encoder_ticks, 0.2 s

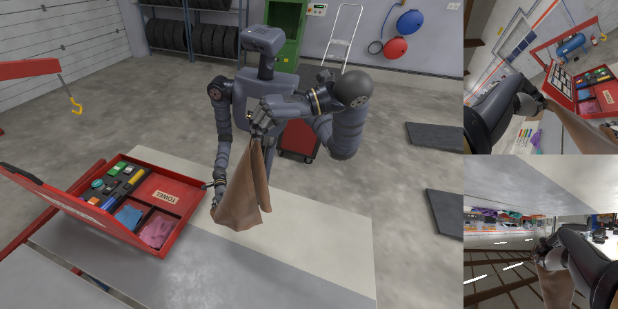R joints -7 -2 -19 101 58 -11 151, 553 -33 192, 86 8 51, 33 67 -66, 0, tips 14 39 125, 25 47 125, 4 50 126, -13 47 122, -28 49 110. L joints 95 25 -28 67 96 -91 -22, 582 120 664, 16 -44 -88, -29 83 -47, 0, tips 15 -39 125, 17 -50 125, 4 -47 126, -13 -47 122, -28 -49 109. Torso joints 808. Base. Camera 1011 228 982, -69 -28 -67, -38 92 1
1972,2021,1835,3202,2713,1922,3769,0,14,39,125,25,47,125,4,50,126,-13,47,122,-28,49,110,3123,2330,1731,2805,3144,1007,1795,0,15,-39,125,17,-50,125,4,-47,126,-13,-47,122,-28,-49,109,808,0,0,2048

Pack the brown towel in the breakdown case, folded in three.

1957,2013,1883,3261,2595,1838,3833,0,17,66,114,20,36,120,5,41,122,-13,47,122,-28,50,109,3084,2359,1759,2834,3162,1021,1783,0,17,-64,114,19,-36,120,5,-41,122,-13,-47,122,-28,-49,109,808,0,0,2048
